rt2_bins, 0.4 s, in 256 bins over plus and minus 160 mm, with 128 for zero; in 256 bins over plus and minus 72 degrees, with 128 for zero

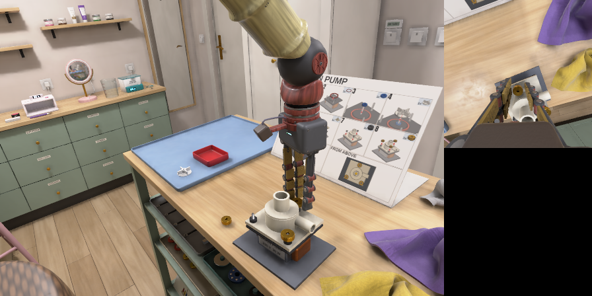R 630 -73 103, 1 0 -100, -33 -94 -1, 32. Camera 209 -385 466, 54 73 -42, 77 -63 -11

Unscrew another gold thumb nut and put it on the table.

0 126 126 128 128 128 89 220
